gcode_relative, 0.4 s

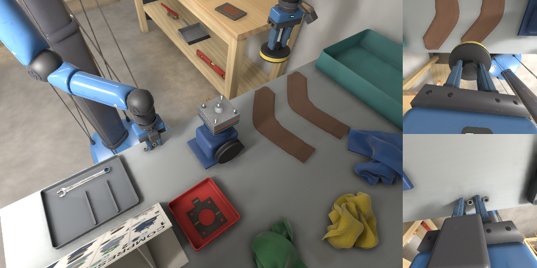R 449 -152 873, 1 0 -100, -46 -89 0, 26. L 688 298 1107, 0 0 -100, -60 -80 0, 36. Base. Camera 830 -452 1589, -29 49 -82, 86 51 0

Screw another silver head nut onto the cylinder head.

T1 G91 G1 X-0.3 Y-0.1 Z-1.1 A0.0 B0.0 C0.0 S0.1
T2 G91 G1 X0.0 Y0.0 Z0.0 A0.0 B0.0 C0.0 S0.0
